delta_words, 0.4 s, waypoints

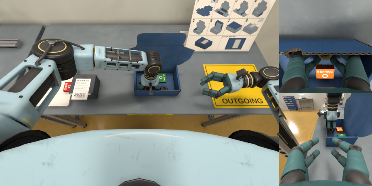R 299 479 245, -94 34 0, 0 0 100, 32, tips 19 -24 131, 19 24 131, -19 24 131, -19 -24 131. L 49 580 285, 0 100 0, -100 0 0, 25, tips 19 20 130, 19 -21 130, -19 -21 130, -19 20 131. Base. Head 0 66. Camera 1418, 0 91 41, 100 0 0

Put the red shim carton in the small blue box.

R right 0 tipaway 0 close 1i500500500m500500500r500501500 L up 17 tipaway 0 open 22t500515501i500486501m500486501r500515501 B501500500 E500498
